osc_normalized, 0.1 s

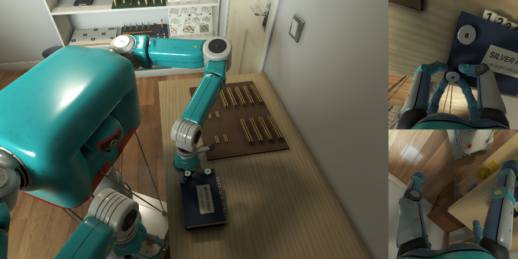R 321 -240 899, -1 -2 -100, 88 48 -2, 126, tips 0 -72 123, 95 0 110, 0 72 123, -95 0 110. L 352 56 820, -1 0 -100, 100 -4 -1, 32, tips 0 22 123, 23 0 123, 0 -23 123, -23 0 123. Base. Camera 526 -369 1549, -22 64 -74, 94 33 0

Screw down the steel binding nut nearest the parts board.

[0.000, 0.000, 0.000, 0.000, 0.000, 0.000, -1.00, 0.000, 0.000, 0.000, 0.000, 0.000, 0.000, 0.000, 0.000, 0.000, 0.000, 0.000, 0.000, 0.000, 0.000, 0.000, -0.002, -0.001, 0.350, 0.47, 0.000, 0.000, 0.000, 0.000, 0.000, 0.000, 0.000, 0.000, 0.000, 0.000, 0.000, 0.000, 0.000, 0.000, 0.000]
